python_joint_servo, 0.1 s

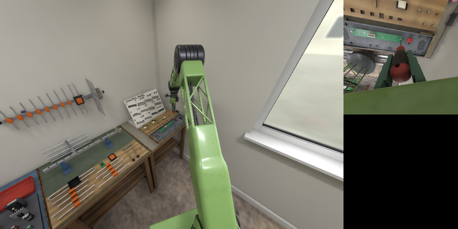R joints 8 43 87 0 50 -65, 944 -119 168, 0 0 -100, 84 -54 1, 32. Torso joints 615. Base. Camera 25 170 760, 79 -23 -56, -28 -96 0
arm.servo_j([0.133, 0.759, 1.510, -0.005, 0.869, -1.127])
arm.gripper.move(0.032)
torso.move(0.615)
base.move(0.000, 0.000, 0.000)

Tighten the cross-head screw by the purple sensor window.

arm.servo_j([0.132, 0.760, 1.508, -0.005, 0.870, -1.129])
arm.gripper.move(0.000)
